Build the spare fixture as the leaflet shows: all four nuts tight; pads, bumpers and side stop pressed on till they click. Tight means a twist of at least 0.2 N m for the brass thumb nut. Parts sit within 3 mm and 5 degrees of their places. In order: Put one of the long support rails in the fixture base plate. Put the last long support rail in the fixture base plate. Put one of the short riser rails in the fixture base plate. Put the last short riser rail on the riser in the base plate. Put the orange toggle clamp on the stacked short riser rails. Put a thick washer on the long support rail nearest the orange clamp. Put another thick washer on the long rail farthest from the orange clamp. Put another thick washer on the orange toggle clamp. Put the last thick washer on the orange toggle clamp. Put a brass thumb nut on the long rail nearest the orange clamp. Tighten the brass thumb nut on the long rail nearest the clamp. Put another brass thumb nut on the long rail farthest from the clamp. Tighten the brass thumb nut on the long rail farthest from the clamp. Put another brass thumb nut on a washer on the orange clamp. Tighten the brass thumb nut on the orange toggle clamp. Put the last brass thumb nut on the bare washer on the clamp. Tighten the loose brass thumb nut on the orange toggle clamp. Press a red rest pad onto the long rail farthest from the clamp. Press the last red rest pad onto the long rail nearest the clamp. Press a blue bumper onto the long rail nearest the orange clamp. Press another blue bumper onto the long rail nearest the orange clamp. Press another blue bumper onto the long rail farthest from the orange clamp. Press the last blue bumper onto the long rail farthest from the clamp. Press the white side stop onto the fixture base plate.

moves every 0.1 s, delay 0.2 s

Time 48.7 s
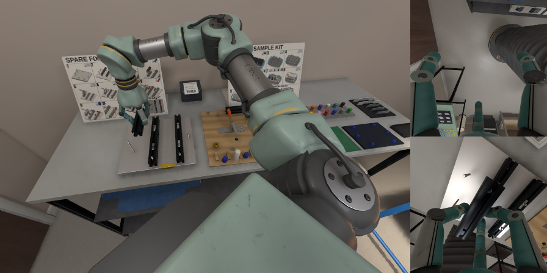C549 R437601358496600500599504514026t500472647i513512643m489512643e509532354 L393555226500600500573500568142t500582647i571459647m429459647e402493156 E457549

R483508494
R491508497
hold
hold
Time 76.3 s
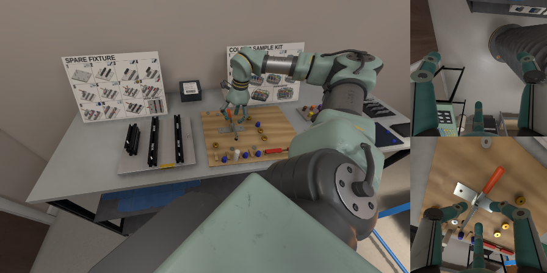C549 R534614380500600500599500514048t500468647i528516647m473516647e594547343 L393555226500600500573500568142t500582647i571459647m429459647e401493156 E457549

hold
R500506498
R500514497
R500521497
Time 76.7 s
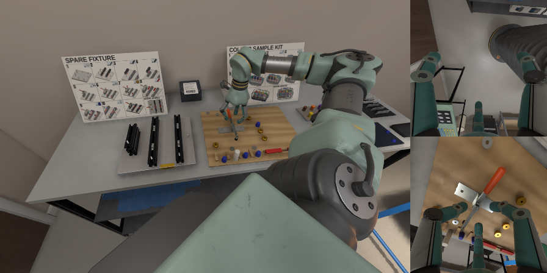C549 R534614380500600500599500514048t500468647i528516647m473516647e594547343 L393555226500600500573500568142t500582647i571459647m429459647e401493156 E457549

R500523498
R500521498
R500517498
R500511498
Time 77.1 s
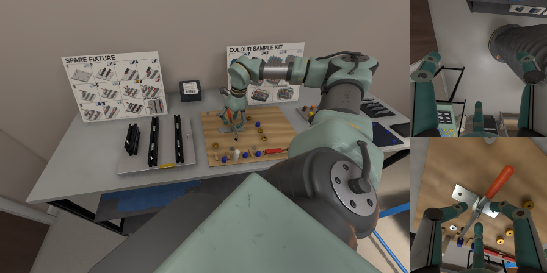C549 R534623379500600500599500514048t500468647i528516647m473516647e593548344 L393555226500600500573500568142t500582647i571459647m429459647e401493156 E457549

R501506499
R500502499
hold
R500499499
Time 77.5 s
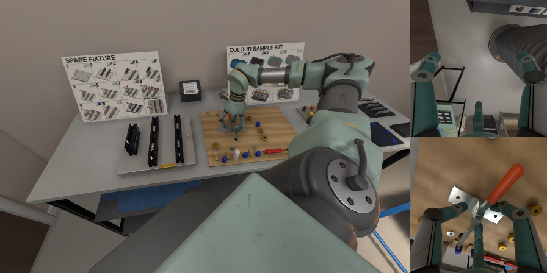C549 R534626379500600500599500514048t500468647i528516647m473516647e592549345 L393555226500600500573500568142t500582647i571459647m429459647e401493156 E457549

Rt500505500i495497500m504498500
hold
Rt500505500i495497500m504497500
Rt500505500i495497500m504497500
Rt500505500i495497500m504497500
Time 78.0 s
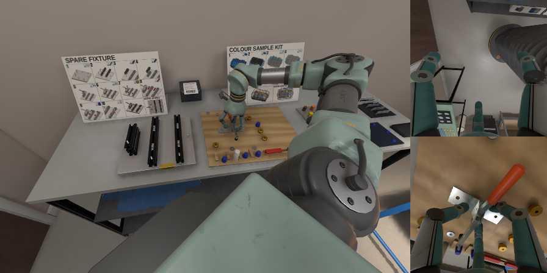C549 R534627379500600500599500514039t500473647i524514647m476514647e592549345 L393555226500600500573500568142t500582647i571459647m429459647e401493156 E457549

Rt500505500i495497500m504498500
Rt500505500i497498499m505498500
Rt500505500i499499499m505498500
Rt500505500i500500499m501500500
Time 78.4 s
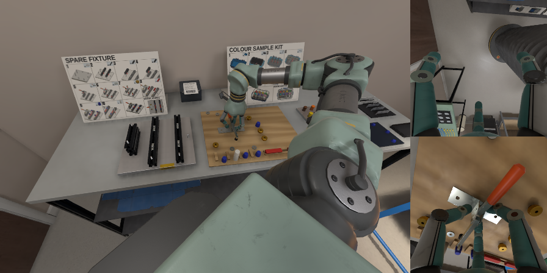C549 R534627379500600500599500514028t500479647i519511648m480511647e592549345 L393555226500600500573500568142t500582647i571459647m429459647e401493156 E457549

Rt500505500
Rt500503498i495497498m505496498
Rt500508495i487493494m513491493
Rt500513493i481489490m519488489
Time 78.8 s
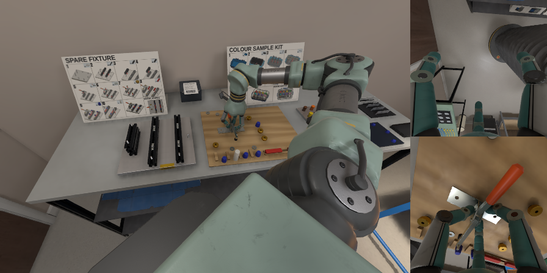C549 R534627379500600500599500514024t500483647i518511646m482511647e592549345 L393555226500600500573500568142t500582647i571459647m429459647e401493156 E457549

Rt500515492
Rt500517492i492490495m508490495
Ri497490497m504490497
Rt500516492i498489497m503489497
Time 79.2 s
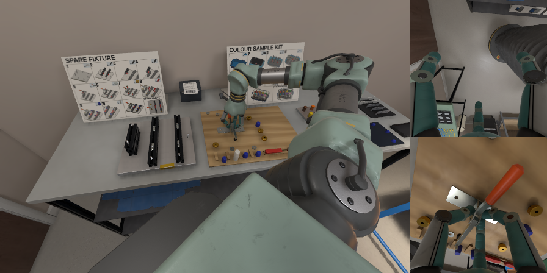C549 R534627379500600500599500514010t500483646i507509643m493508643e592549345 L393555226500600500573500568142t500582647i571459647m429459647e401493156 E457549

Ri498488496m503488496
hold
R500496498i498487496m502488496
R500493498
R500487498t500517491i499487496m501487496
R500483499i500488497m500488497
R500480499
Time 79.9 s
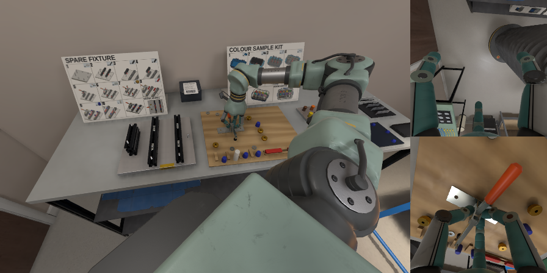C549 R534626379500600500599500514010t500482647i508507643m493507643e593549344 L393555226500600500573500568142t500582647i571459647m429459647e401493156 E457549

R500478499t500517492i491492493m509492493
R500481498
R500485498
R500491499
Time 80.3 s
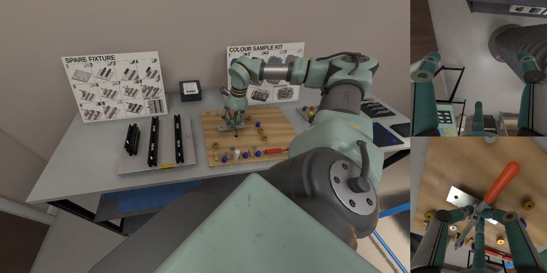C549 R534619379500600500599500514010t500482647i507508643m494508643e594548343 L393555226500600500573500568142t500582647i571459647m429459647e401493156 E457549

hold
R500497499
hold
hold
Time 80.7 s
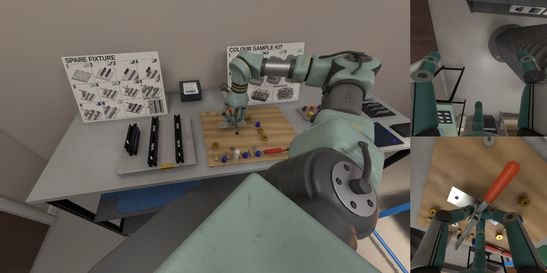C549 R534617379500600500599500514010t500482647i507508642m494508642e594548343 L393555226500600500573500568142t500582647i571459647m429459647e401493156 E457549

R494491497500495501500i493491494m507490494
R486484495500489501500
R473479493500483501500
R462479491500480501500
R451480489500478501500
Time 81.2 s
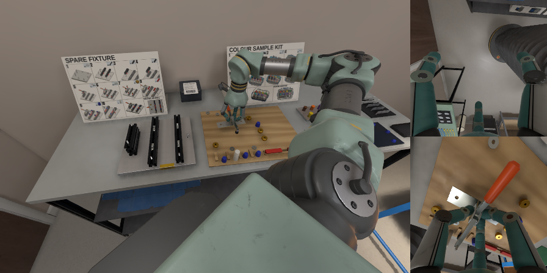C549 R530614378499600500598501522010t500482647i507508642m494508642e591546345 L393555226500600500573500568142t500582647i571459647m429459647e401493156 E457549

R444480488500477501500
R441482487500476501500
R439484487500476501500
R439486486500477501500
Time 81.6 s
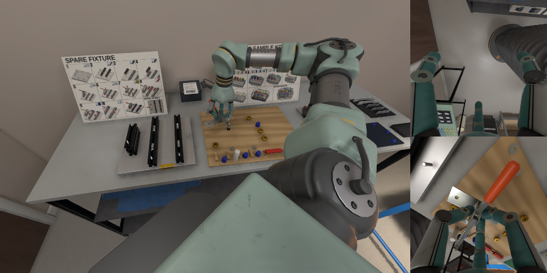C549 R515608375499600499589501545010t500482647i507508642m494508642e582541351 L393555226500600500573500568142t500582647i571459647m429459647e401493156 E457549

R439487485500478501500e444484515
R439487485500478502500e444483511
R438488485500478502500e442485508
R439489486499478501500
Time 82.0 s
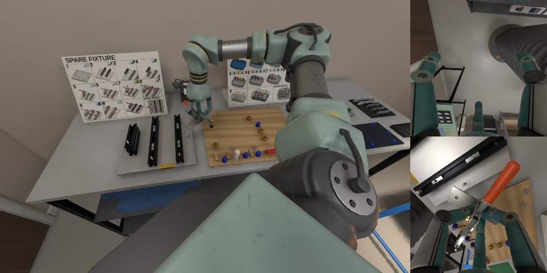C549 R493603371498600499572502569010t500482647i507508642m494508642e563535357 L393555226500600500573500568142t500582647i571459647m429459647e401493156 E457549

R439490486499478501500i494490495
R439491486499477501500m506489495
R439493486500477502500
R438494486500477502500
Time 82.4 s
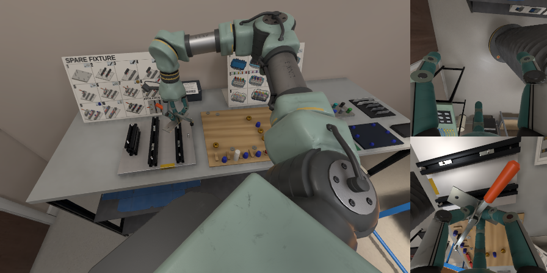C549 R468599365498600497547504588009t500482647i507508642m494508642e536530359 L393556226500600500573500568142t500582647i571459647m429459647e401493156 E457549

R439495486499477501500
R443497487499477501500
R449499488499478501500
R457502490500480501500
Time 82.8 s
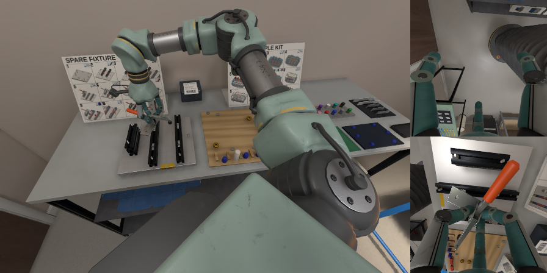C549 R447598361498600496523505597009t500482647i507508643m494508643e518529357 L393556226500600500573500568142t500582647i571459647m429459647e402493155 E457549

R465504492500482501500
R476507495500485501500
R486509497500488501500
R494506498500492501500
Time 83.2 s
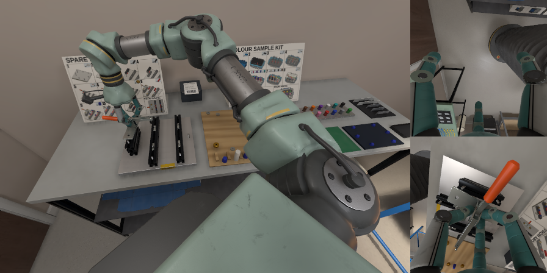C549 R429599357499600494494506600009t500482647i507508643m494508643e498532349 L393556226500600500573500568142t500582647i571459647m429459647e402493155 E457549

hold
hold
hold
Rt500517491i494489494m505488494
